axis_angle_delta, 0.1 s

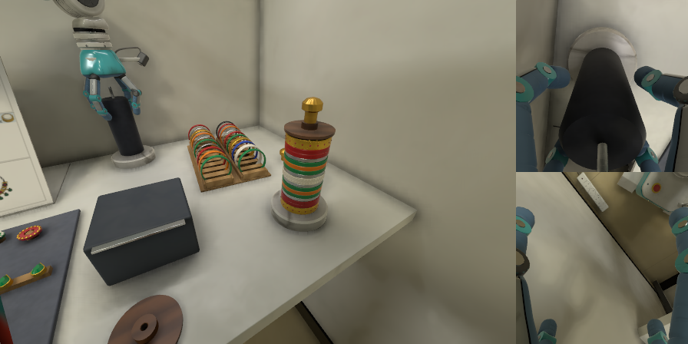R 335 -275 974, 0 0 -100, 30 95 0, 126, tips 0 -73 123, 72 0 123, 0 72 123, -72 0 123. L 369 612 937, 0 0 -100, 55 -83 0, 71, tips 0 42 123, 42 0 123, 0 -42 123, -42 0 123. Base. Head 34 31. Camera 151 51 1064, 70 48 -52, 56 -83 0

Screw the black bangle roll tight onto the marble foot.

right position: 0.0 0.0 0.0
left position: 0.0 0.1 0.0; rotation: 0.00 0.00 1.00 23.5; gripper: 7.2; thumb: 0.0 0.0 0.0; index: 0.0 0.0 0.0; middle: 0.0 0.1 0.0; ring: 0.0 0.0 0.0
base: 0.0 0.0 0.0
